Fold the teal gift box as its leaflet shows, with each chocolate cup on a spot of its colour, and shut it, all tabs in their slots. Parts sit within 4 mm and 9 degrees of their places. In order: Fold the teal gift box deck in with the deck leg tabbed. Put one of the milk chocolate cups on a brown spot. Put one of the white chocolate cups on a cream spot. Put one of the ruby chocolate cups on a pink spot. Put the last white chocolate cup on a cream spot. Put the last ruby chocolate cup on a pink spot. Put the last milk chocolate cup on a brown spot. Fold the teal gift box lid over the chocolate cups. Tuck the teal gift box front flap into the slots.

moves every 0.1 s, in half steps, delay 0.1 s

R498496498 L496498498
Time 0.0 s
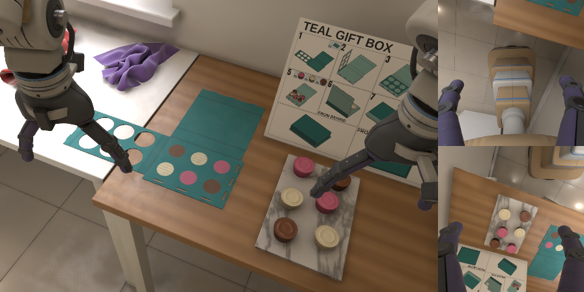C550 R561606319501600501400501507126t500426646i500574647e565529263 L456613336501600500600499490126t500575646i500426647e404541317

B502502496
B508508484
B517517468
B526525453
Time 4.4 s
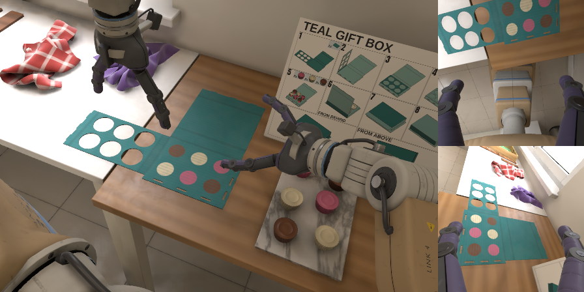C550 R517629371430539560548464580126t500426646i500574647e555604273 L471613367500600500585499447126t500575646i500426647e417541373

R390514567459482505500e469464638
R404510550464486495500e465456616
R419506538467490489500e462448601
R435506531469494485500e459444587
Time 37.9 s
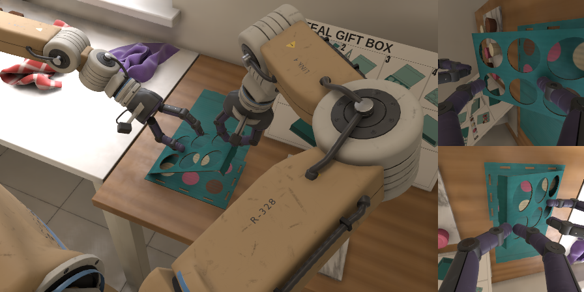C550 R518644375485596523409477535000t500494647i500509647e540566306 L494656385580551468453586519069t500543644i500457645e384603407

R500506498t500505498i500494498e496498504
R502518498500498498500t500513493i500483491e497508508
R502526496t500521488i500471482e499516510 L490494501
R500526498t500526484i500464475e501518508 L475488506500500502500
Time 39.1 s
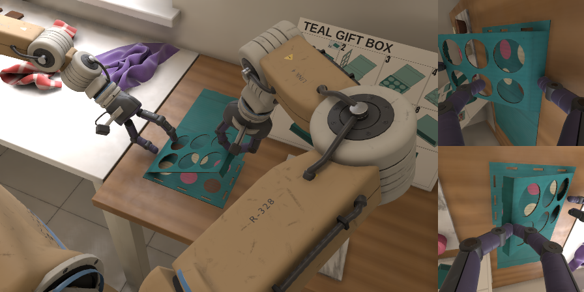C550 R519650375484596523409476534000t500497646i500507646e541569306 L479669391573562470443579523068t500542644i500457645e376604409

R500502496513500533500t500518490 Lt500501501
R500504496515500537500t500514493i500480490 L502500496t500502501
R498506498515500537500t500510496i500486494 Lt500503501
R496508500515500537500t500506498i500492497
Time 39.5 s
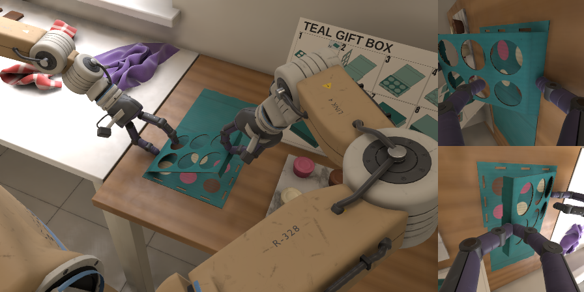C550 R519651375462587532418453531000t500496646i500507647e549577298 L479669391572562471442578524068t500542644i500457645e376604409

R492510501515500537500 Lt500504501
R488512501515500537500
R484512503515498533500i500491496
R482512503510498523500 Lt500504501
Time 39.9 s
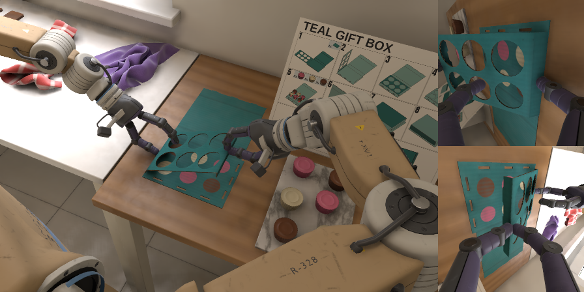C550 R518652375443571540432431525000t500496646i500508647e554587291 L479669391572563471442578524068t500542644i500457645e376604409

R482510505507498515500
R479510506503500510500 Lt500505501
R479508506502500506500
hold
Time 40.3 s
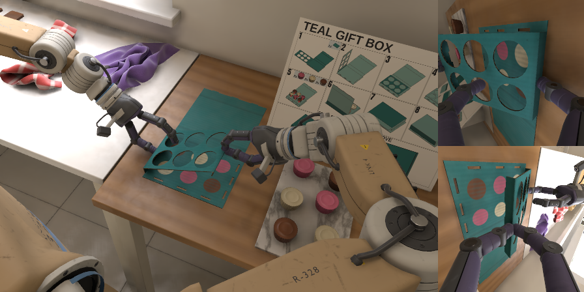C550 R517653376438565543438425523000t500497645i500507646e554591290 L479669392572563471442578524069t500543644i500457645e376604409

Lt500505502
R484504503500498502500
hold
hold
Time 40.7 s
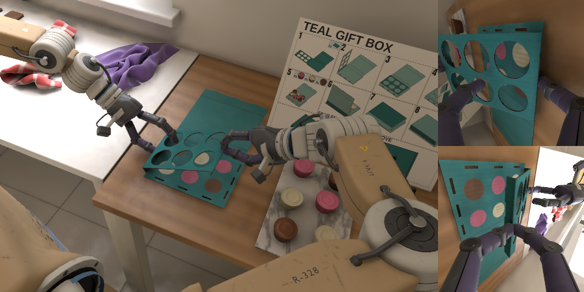C550 R517653376437565543438425523000t500497645i500507646e554591290 L479669392572563471442578524069t500543645i500457645e376604409

Lt500506501
hold
hold
R494512498493500485500
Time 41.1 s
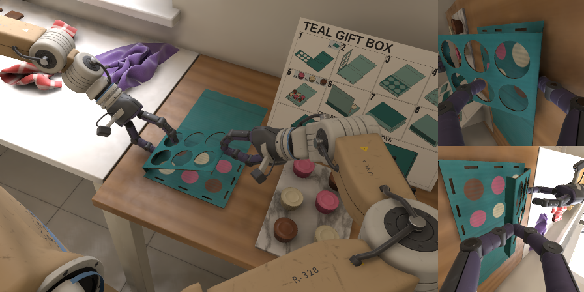C550 R517653376437565543438425523000t500497645i500507646e554591291 L479669392572563471442578524069t500543645i500457645e376604409

R502524494488500473500 Lt500506501
R504534494490500475500
R504542494493500485500
R502544496500500498500
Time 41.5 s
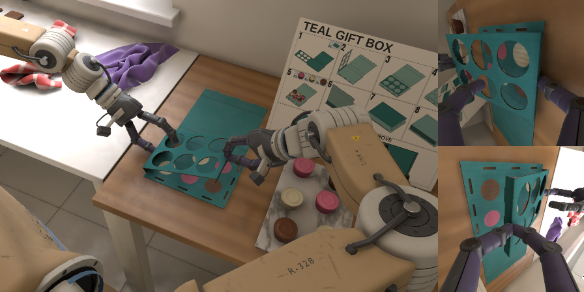C550 R520660375448576539428436528000t500497646i500505646e553589293 L479669392572563471442578524069t500543645i500457645e376604409

R500546498503500508500e498532506
R498544498505500512500e498532504
R496538496505500510500e498534500
R503526492502500502500e498520500
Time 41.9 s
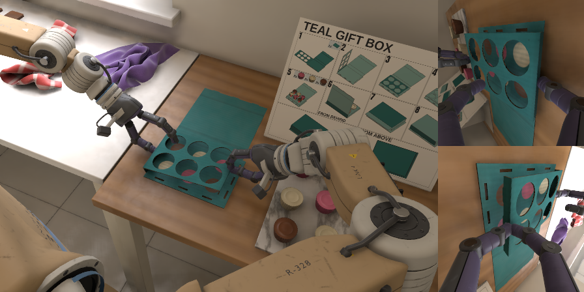C550 R521669374443571541432431526000t500495647i500505646e553595292 L479669392572563471442578524069t500543645i500457645e376604409

R511514491
R513514493500500500500 Lt500505500
R508522495502500506500t500507497
R500514500t500508496i500490496
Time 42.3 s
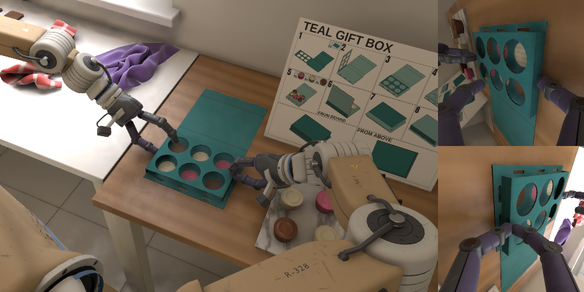C550 R524673373442571541433430526000t500495647i500507646e553598292 L479669391572563471442578524069t500543645i500457645e376604409

R492504501502500502500i500489495
R488502503t500505498i500492497
R486502503
R484502505
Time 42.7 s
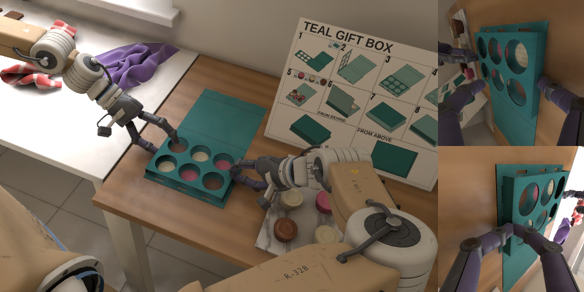C550 R523674373442570542434429526000t500497646i500506646e553599292 L479669391572563471442578524069t500543644i500457645e376604409

R482498505
R479498506 Lt500505501
hold
R494498500
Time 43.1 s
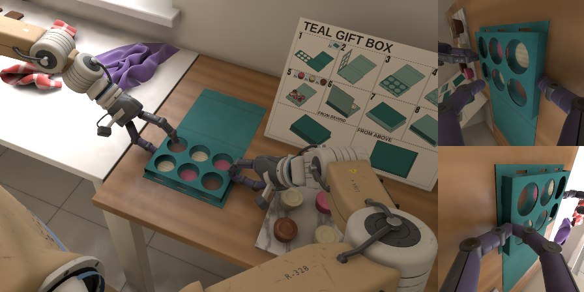C550 R523673374442570542434430526000t500496646i500506646e553599293 L479669392572563471442578524069t500543644i500457645e376604409

R507496493500498500500 Lt500504501
R511486491498498494500t500507497
R511474493495500488500t500505497 Lt500504501
R504476496t500506497i500491496
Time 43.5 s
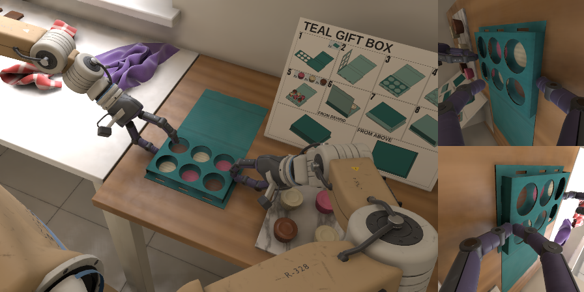C550 R524671373445573540431433526000t500495646i500507647e554596292 L479669391572562471442578524068t500542644i500457645e376604409

Rt500507496i500489495 Lt500505501
Rt500509496i500487494
Rt500509495i500486493
Rt500510495i500485493
R498498498500500498500t500511495i500484492
R502488496494504494500t500509495i500486493 L490500499
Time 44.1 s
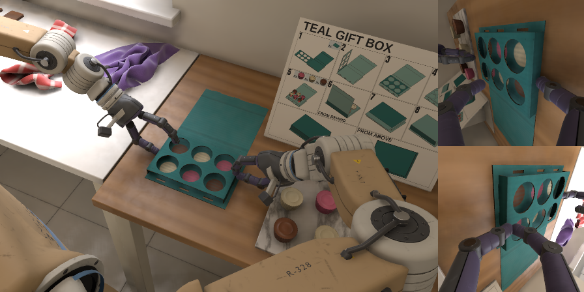C550 R525670372446574540430434527000t500496646i500507647e554595292 L479669391573562471442578524068t500542645i500457645e376604409

R513474493485512487500t500501498i500495497 L475496506t500506500
R527458492478518478500t500490500i500507500 L465492517506510496500t500511502i500496502
R545448490472520468500t500480500i500519500 L462492527521526490500t500512502e480482504
R567452491475514462500t500489501i500511501 L467498533532538482500t500510501i500497501e490482503
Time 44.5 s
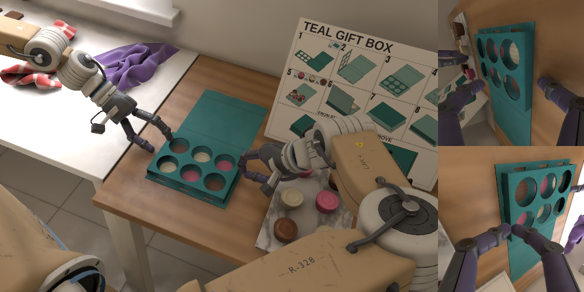C550 R531664371461586534425449543010t500486646i500513646e553585293 L474668394572562469447578533075t500546647i500454647e372602409

R587470497487500463500t500484500i500517500 L475504538538544479500t500509500e504486502
R598488502497488466500t500493500i500508500 L479506536540546477500t500514499i500496500
R602498504501482466500t500489500i500512500 L481506537540546477500t500515499
R606500504503480464500t500493500 L481504537540546477500t500516498
